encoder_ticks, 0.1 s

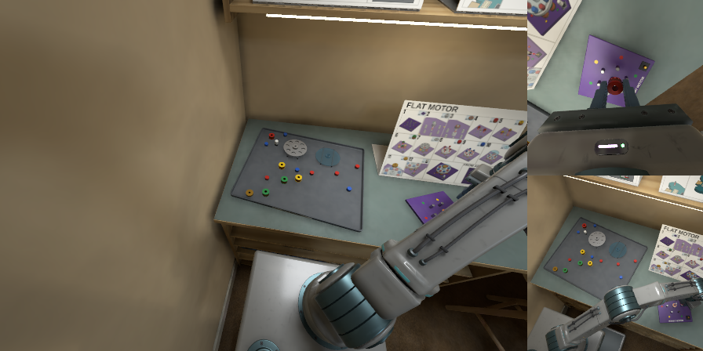R joints 48 41 -3 84 2 56 -9, 442 -445 105, 0 0 -100, -66 -75 0, 27. Torso joints 530. Base. Camera -4 162 682, 59 11 -80, 18 -98 0
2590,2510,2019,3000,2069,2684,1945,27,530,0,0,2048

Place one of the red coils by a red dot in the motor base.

2595,2543,2018,2986,2070,2661,1939,22,530,0,0,2048
